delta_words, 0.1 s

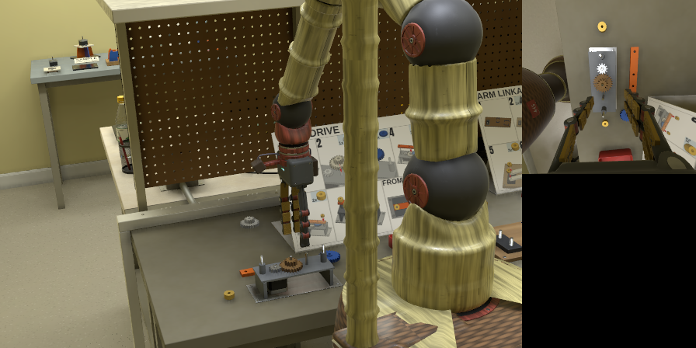R 46 660 1388, 1 100 0, -31 1 95, 63. Base. Camera 783, -2 35 94, 100 5 0

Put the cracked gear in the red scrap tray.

R left 16 down 4 near 18 cw 1 B500500500
